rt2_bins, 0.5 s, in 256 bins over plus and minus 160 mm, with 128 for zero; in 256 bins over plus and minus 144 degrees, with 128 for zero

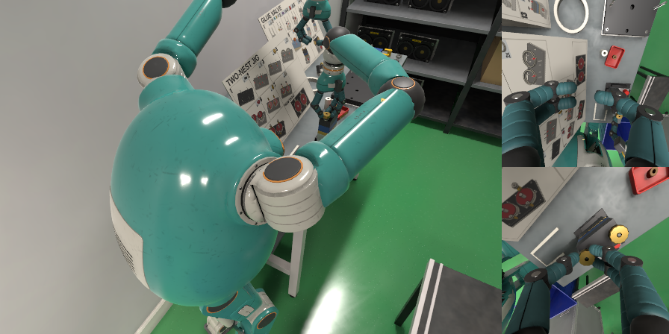R 471 74 988, -1 2 -100, 97 -26 -1, 15, tips 0 -17 145, 12 13 147, -12 17 146. L 586 265 1111, -1 -1 -100, 37 -93 0, 23, tips 0 21 129, 12 -19 130, -12 -19 130. Base. Camera -223 -502 1619, 40 59 -70, 80 -60 -4

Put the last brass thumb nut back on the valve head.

0 129 129 128 127 128 72 255 128 128 128 128 128 128 128 128 128 128 128 128 128 128 128 210 128 128 128 128 128 128 128 128 128 128 128 128
